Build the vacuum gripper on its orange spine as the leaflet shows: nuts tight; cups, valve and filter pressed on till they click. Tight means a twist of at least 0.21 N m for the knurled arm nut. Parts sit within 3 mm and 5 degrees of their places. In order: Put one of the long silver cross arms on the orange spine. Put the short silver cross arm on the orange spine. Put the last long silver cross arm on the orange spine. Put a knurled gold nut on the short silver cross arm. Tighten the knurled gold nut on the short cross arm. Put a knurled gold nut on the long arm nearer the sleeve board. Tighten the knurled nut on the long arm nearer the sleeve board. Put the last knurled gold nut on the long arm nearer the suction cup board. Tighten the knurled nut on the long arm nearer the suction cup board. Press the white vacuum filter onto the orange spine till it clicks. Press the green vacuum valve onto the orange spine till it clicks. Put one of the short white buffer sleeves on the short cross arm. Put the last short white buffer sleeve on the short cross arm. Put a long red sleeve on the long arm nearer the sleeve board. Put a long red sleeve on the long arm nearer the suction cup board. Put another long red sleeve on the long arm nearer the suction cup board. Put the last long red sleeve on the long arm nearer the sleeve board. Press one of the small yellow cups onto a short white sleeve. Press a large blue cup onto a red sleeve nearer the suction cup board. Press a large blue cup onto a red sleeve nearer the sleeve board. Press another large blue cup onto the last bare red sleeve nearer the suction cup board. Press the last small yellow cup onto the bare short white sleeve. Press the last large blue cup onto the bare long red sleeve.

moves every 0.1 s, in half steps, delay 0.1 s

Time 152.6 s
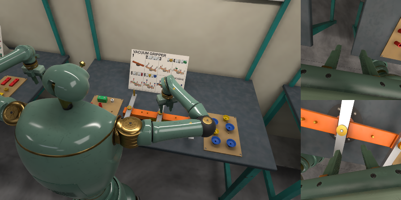C546 R526716433501600500594499533047e563664371 L341696467500600501598500482045e295653412

R388504500500452502500
R388504500500452502500
R389504498500452502500
R388504500500452502500
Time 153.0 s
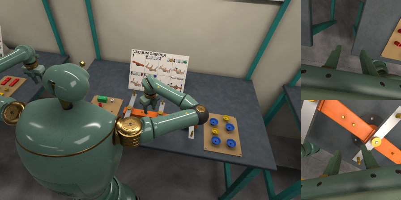C546 R502716433501600500577500564047e558664388 L341696467500600501598500482045e295653412

R386504500500452502500
R388504500500452502500
R390504501501454502500e426498588
R388504500501452502500
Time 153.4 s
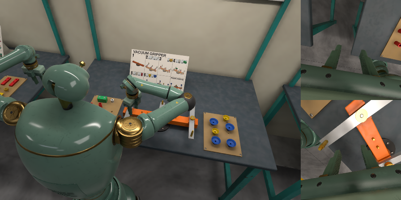C546 R478717433501600499549500587047e546666409 L341696467500600501598500482045e295653412

R387506498500452502500
R389508498500454502500
R390516501500454502500
R395528500501454502500
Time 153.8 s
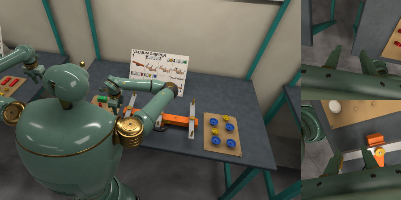C546 R454719433500600499516500599047e526665426 L341696467500600501598500482045e295654412

R407546499501460502500
R426560499500468500500
R454556501500480500500
R481544501501492502500
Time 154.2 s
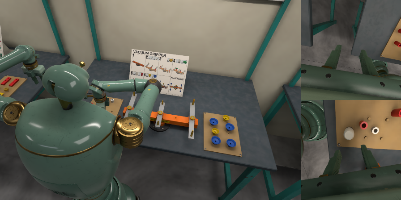C546 R435728433501600499486501599047e507670434 L341696467500600501598500482045e295654412

R496524501
R500508498
hold
hold
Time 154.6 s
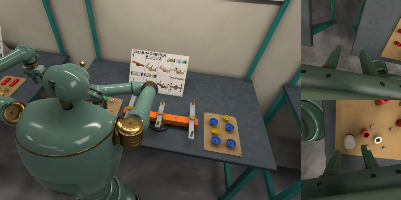C546 R432734433500600500483500598047e505673435 L341696467500600501598500482045e295654412

R495516497
R489532493
R491538494
R497538497
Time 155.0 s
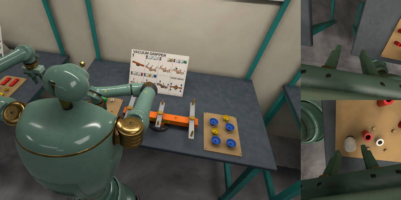C546 R431739433500600500483500598047e503677434 L341696467500600501598500482045e295654412

R500528498
R500518498
hold
hold
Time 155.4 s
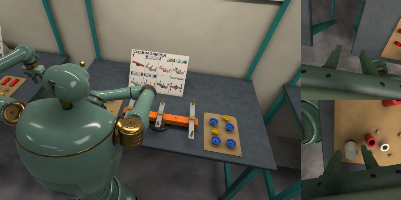C546 R431744432500600500483500598047e503680434 L341696467500600501598500482045e295654412

R500500500
hold
R500500498500500500473
hold
hold
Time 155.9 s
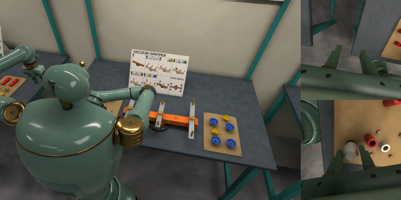C546 R430745432500600500483500598031e503680434 L341696467500600501598500482045e295654412

R500498500
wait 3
R504468499
R510436501
R529416501500504500500
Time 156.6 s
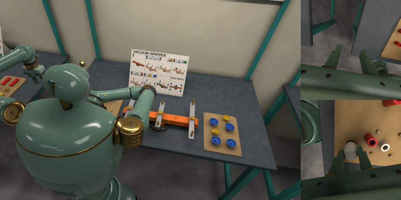C546 R431742432500600500483500598031e503679434 L341696467500600501598500482045e295654412

R551414501498508500500
R574424502498510500500
R590442505498512500500
R600460503500514500500
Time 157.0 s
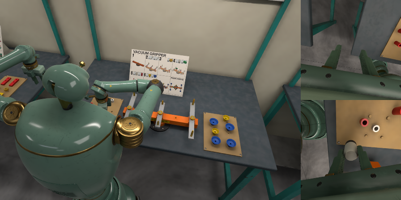C546 R441725433499600500487500599031e514668432 L341696467500600501598500482045e295654412

R606474505500514498500
R610482506499514498500
R611488504499514498500
R613490504500514498500
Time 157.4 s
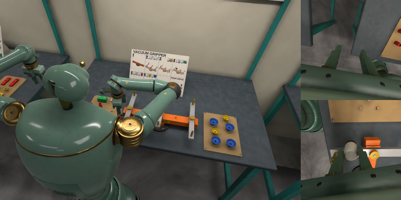C546 R463718434499600500498500600031e535663420 L341696467500600501598500482045e295654412

R611492504500516498500
R613492504498516500500
R612492506498514500500e556486409
R610492506500514498500
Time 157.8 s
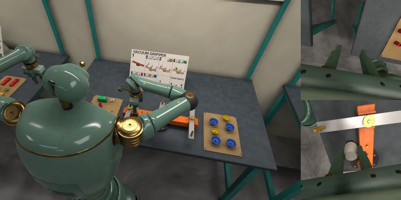C546 R487716435499600500509501600031e552661401 L341696467500600501598500482045e295654412

R611492504500516498500
R613492504500516498500
R610492506499514498500
R613496504499514498500
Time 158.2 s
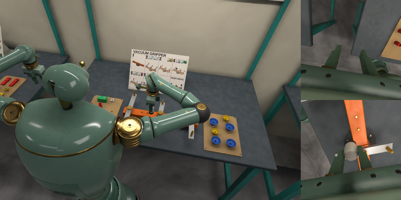C546 R511714437499600500520500598031e560660383 L341696467500600501598500482045e295653412

R611500504500516498500
R606510505500516498500
R598522505500514498500
R569530503500508498500
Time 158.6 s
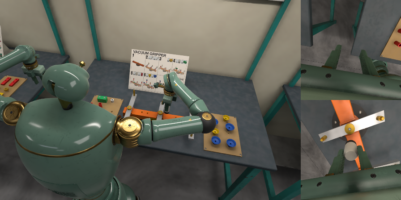C546 R534714438499600500530501595031e563661371 L341696467500600501598500482045e295653412

R537532501500504498500
R515520500
hold
hold
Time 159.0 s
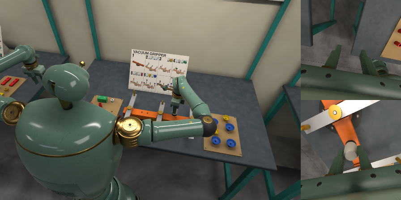C546 R544720438500600500534500594031e563662368 L341696467500600501598500482045e295653412

hold
R512512495
R520522493
R516524494
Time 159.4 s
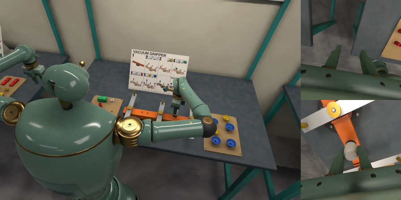C546 R545722438500600500534500594031e563662368 L341696467500600501598500482045e295653412

R505522497
R500520500
R500520500
R500518498
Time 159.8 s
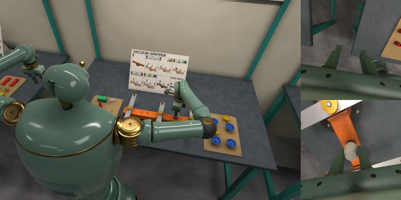C546 R547728437500600500534500594031e563664367 L341696467500600501598500482045e295653412

R500514498
hold
hold
hold
R500506500
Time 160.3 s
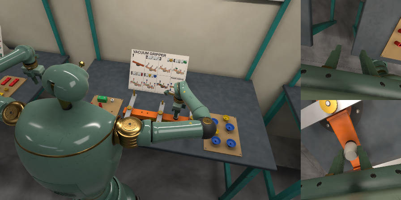C546 R547728437500600500534500594031e563664367 L341696467500600501598500482045e295653412

R500500500
R500498500
hold
hold
R500498500500500500516
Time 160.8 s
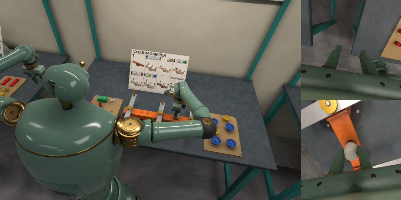C546 R547728437500600500534500594031e563664367 L341696467500600501598500482045e295653412

hold
hold
hold
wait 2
R491470502
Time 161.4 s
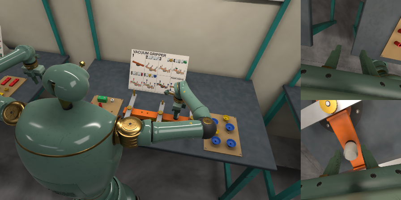C546 R547728437500600500534500594047e563664367 L341696467500600501598500482045e295653412

R478444507
R450440518500498500500e496482532
R422454529500496500500e493478552
R406476538500494500500e486488569
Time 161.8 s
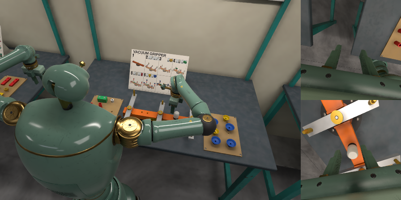C546 R539718440500600500533500594047e563662370 L341696467500600501598500482045e295653412

R399494540498494500500e479496581
R397508539e475500582
R399514538500496502500
R399518540501494502500
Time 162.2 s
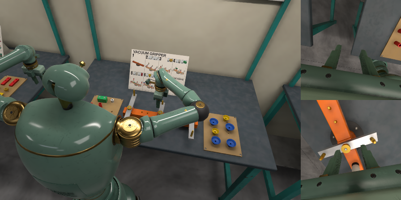C546 R517717449501600499530501595047e559660387 L341696467500600501598500482045e295653412

R396520541502494500500
R397518539502496500500
R399518540501496502500
R399518540501494502500
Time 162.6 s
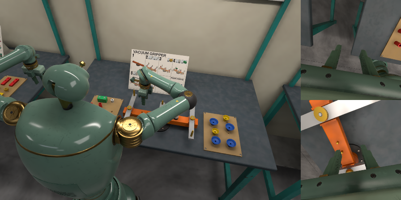C546 R495721458501600500527500596047e549662405 L341696467500600501598500482045e295654412

R399518540500494500500
R397520539500494500500
R397520539
R397518539501496502500
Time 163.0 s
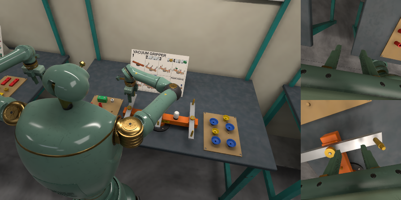C546 R473725466501600499522501597047e533665421 L341696467500600501598500482045e295653412

R399518540501494502500
R399520540502494500500
R399520540502496500500
R398520542502496500500
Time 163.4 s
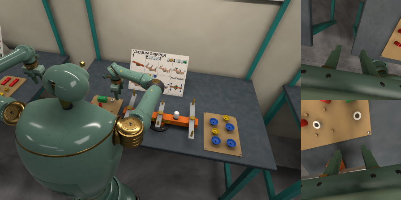C546 R450729475501600499519501598047e512668433 L341696467500600501598500482045e295653412

R401522540502494500500
R403526539502494500500
R410528537
R433526528504498501500
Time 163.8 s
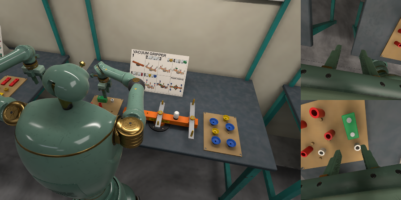C546 R429734483501600499515501599047e487671437 L341696467500600501598500482045e295653412

R459524516504498501500
R483516508
hold
hold
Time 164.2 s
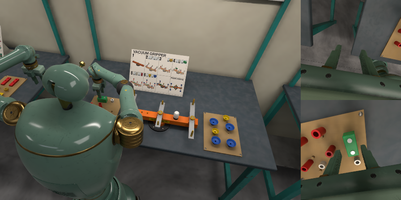C546 R421738486500600500514500599047e472674436 L341696467500600501598500482045e295654412

hold
R502516500
R502532500
R500538500500498500500
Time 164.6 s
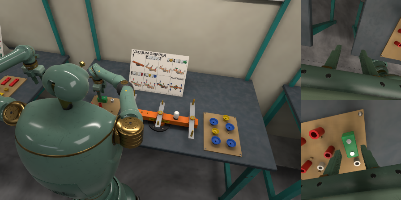C546 R421741487500600500514500599047e472674436 L341696467500600501598500482045e295654412

R500534500
R500526498
R500516498
hold
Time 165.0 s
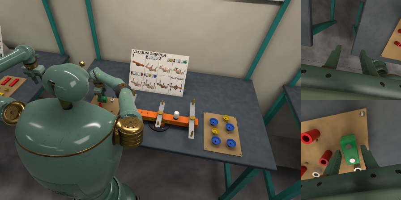C546 R421747487500600500513500599047e470679434 L341696467500600501598500482045e295654412

R500500500
hold
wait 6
R500498498500500500474
hold
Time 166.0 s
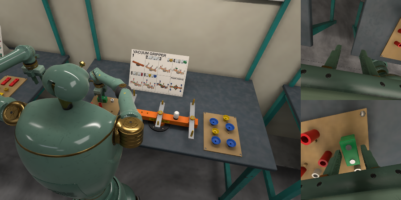C546 R421748487500600500513500599047e470679434 L341696467500600501598500482045e295654412

hold
hold
hold
hold
R502472499
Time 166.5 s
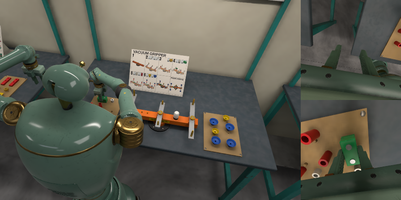C546 R421748487500600500513500599031e470679434 L341696467500600501598500482045e295654412

R507440496
R522420487
R539416477
R558422467498502501500
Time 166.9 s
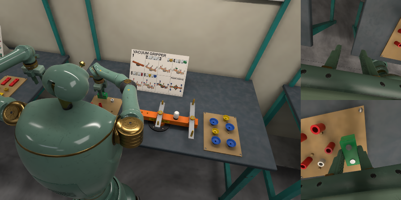C546 R424735485500600501513499599031e476673436 L341696467500600501598500482045e295654412

R572434461
R580452455498502500500
R587466452
R589476451498502500500
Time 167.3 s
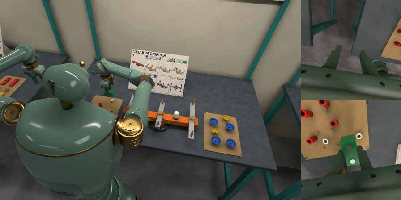C546 R440723476500600501515499599031e498665437 L341696467500600501598500482045e295654412

R592484449
R592486447498502500500
R592486447
R592488449
